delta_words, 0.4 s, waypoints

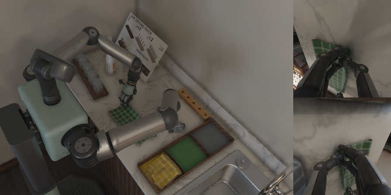R 144 1386 909, -37 92 -13, -73 -37 -57, 0, tips 0 -6 145, 23 -1 145, 0 11 150, -23 -2 145. L -28 1388 1108, -21 92 -33, 73 38 58, 0, tips 0 2 145, 23 2 145, 0 -14 150, -23 0 145. Base. Camera 2320, 6 76 64, 100 -8 0

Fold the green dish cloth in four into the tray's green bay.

R right 0 open 23t500484500i500518501m500510497r500520501 L up 1 open 22t500520500i500481502m500493497r500481501 B500500500
